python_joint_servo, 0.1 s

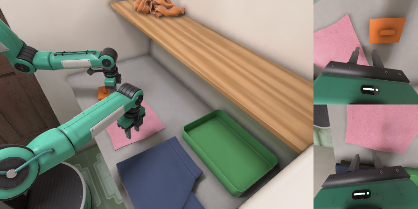R joints 43 3 -59 60 -143 84 -87, 615 -2 86, 0 -1 -100, 74 68 -1, 40. L joints 12 13 -12 88 14 -98 2, 538 268 77, -1 1 -100, 16 99 1, 40. Torso joints 877. Base. Camera 607 -471 716, 15 69 -70, 98 -17 5
right.servo_j([0.742, 0.061, -1.036, 1.051, -2.494, 1.474, -1.513])
right.gripper.move(0.040)
left.servo_j([0.214, 0.219, -0.211, 1.536, 0.243, -1.707, 0.037])
left.gripper.move(0.040)
torso.move(0.877)
base.move(0.000, 0.000, 0.000)

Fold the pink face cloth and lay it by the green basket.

right.servo_j([0.774, -0.008, -1.041, 0.921, -2.498, 1.427, -1.459])
left.servo_j([0.250, 0.258, -0.284, 1.510, 0.308, -1.688, -0.159])
